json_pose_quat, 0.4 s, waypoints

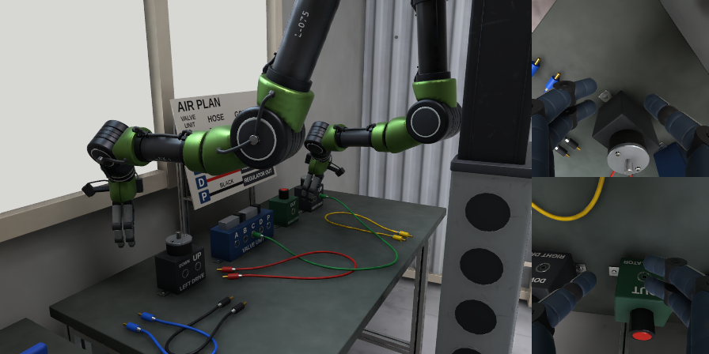R 418 -384 104, 28 -11 -95, -7 99 -13, 45, tips 0 -32 146, 12 30 147, -12 30 147. L 598 220 145, 1 0 -100, 64 -77 1, 45, tips 0 32 146, 12 -30 147, -12 -30 147. Base. Camera -152 847 516, 50 -83 -25, -86 -51 -2
{"right": {"position": [0.418, -0.384, 0.104], "rotation": [0.137, -0.045, 0.988, -0.061], "gripper": 0.045, "thumb": [0.000, -0.032, 0.146], "index": [0.012, 0.030, 0.147], "middle": [-0.012, 0.030, 0.147]}, "left": {"position": [0.598, 0.220, 0.145], "rotation": [0.002, 0.941, 0.338, 0.005], "gripper": 0.045, "thumb": [0.000, 0.032, 0.146], "index": [0.012, -0.030, 0.147], "middle": [-0.012, -0.030, 0.147]}, "base": [0.000, 0.000, 0.000]}

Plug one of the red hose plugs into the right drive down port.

{"right": {"position": [0.430, -0.217, 0.094], "rotation": [0.161, -0.081, 0.983, -0.018], "middle": [-0.012, 0.031, 0.147]}, "left": {"position": [0.598, 0.221, 0.145], "rotation": [0.002, 0.941, 0.338, 0.006], "thumb": [0.000, 0.031, 0.146], "index": [0.012, -0.031, 0.147], "middle": [-0.012, -0.031, 0.147]}}
